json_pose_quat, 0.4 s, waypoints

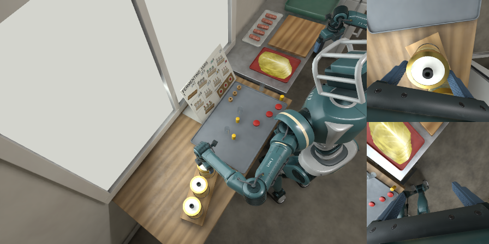R 378 -336 285, 0 0 -100, -17 -99 0, 110. L 204 575 146, 0 0 -100, -100 -7 -1, 92. Base. Camera -214 710 1400, 49 -11 -87, -49 -86 -16
{"right": {"position": [0.378, -0.336, 0.285], "rotation": [0.002, -0.996, 0.086, -0.001], "gripper": 0.110}, "left": {"position": [0.204, 0.575, 0.146], "rotation": [0.003, -0.732, 0.682, 0.000], "gripper": 0.092}, "base": [0.000, 0.000, 0.000]}

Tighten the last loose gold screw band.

{"right": {"position": [0.379, -0.335, 0.285], "rotation": [0.001, -0.996, 0.085, -0.001]}, "left": {"position": [0.204, 0.575, 0.135], "rotation": [0.000, -0.449, 0.894, 0.000], "gripper": 0.082}}
